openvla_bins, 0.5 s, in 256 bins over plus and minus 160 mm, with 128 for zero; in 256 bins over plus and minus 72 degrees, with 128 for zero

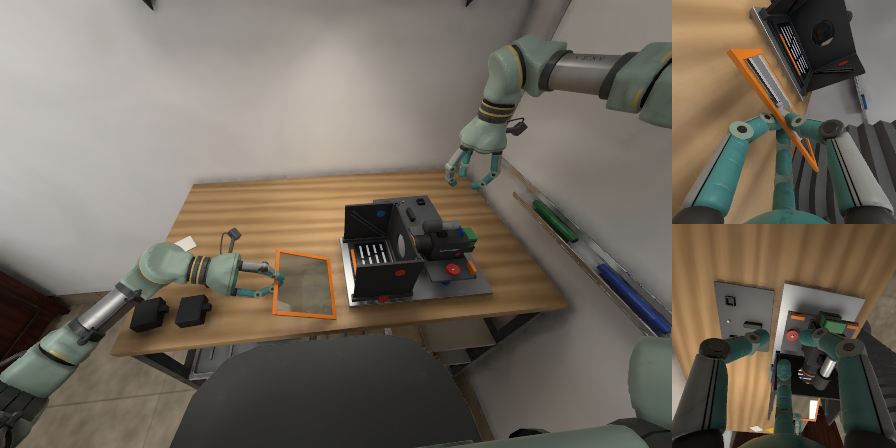R 315 -111 601, 0 70 72, -24 70 -68, 40, tips 0 -28 147, 24 14 147, -24 14 147. L -138 131 578, 92 20 34, 38 -67 -64, 0, tips 0 9 146, 5 -4 146, -5 -3 146. Base. Head -6 46. Camera 1345, 0 -69 -72

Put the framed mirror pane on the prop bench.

128 128 128 128 128 128 72 128 128 128 128 128 128 128 128 128 125 136 135 128 128 128 0 128 134 131 135 124 134 121 125 134 128 128 128 128 128
